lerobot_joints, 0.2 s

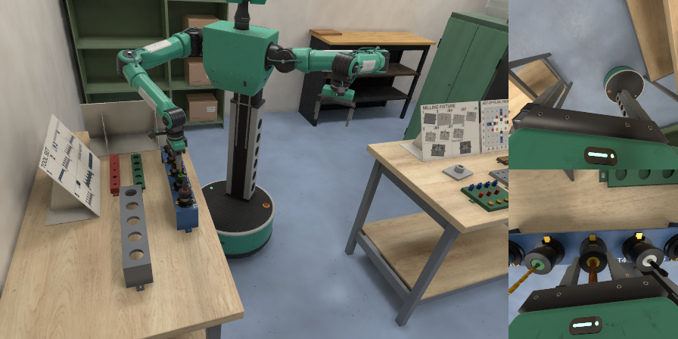R joints 85 17 -105 82 -92 73 -72, 621 -26 152, 0 1 -100, -66 -75 0, 50. L joints 8 100 4 108 103 -98 19, 437 548 424, 0 0 -100, 0 -100 0, 110. Torso joints 746. Base. Camera 1658 649 960, -79 -25 -56, -36 93 9
{"right_j1.pos": 85.5, "right_j2.pos": 16.6, "right_j3.pos": -105.2, "right_j4.pos": 82.0, "right_j5.pos": -91.9, "right_j6.pos": 72.6, "right_j7.pos": -72.1, "right_grip.pos": 45, "left_j1.pos": 8.4, "left_j2.pos": 99.6, "left_j3.pos": 3.6, "left_j4.pos": 108.1, "left_j5.pos": 102.8, "left_j6.pos": -98.3, "left_j7.pos": 18.7, "left_grip.pos": 100, "t1.pos": 746.3, "forward.pos": 0.0, "left.pos": 0.0, "turn_left.pos": 0.0}

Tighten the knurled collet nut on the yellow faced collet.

{"right_j1.pos": 85.1, "right_j2.pos": 16.7, "right_j3.pos": -104.6, "right_j4.pos": 81.9, "right_j5.pos": -92.1, "right_j6.pos": 73.2, "right_j7.pos": -44.3, "right_grip.pos": 36, "left_j1.pos": 8.4, "left_j2.pos": 99.6, "left_j3.pos": 3.6, "left_j4.pos": 108.1, "left_j5.pos": 102.8, "left_j6.pos": -98.3, "left_j7.pos": 18.7, "left_grip.pos": 100, "t1.pos": 746.3, "forward.pos": -0.1, "left.pos": -0.1, "turn_left.pos": 0.0}
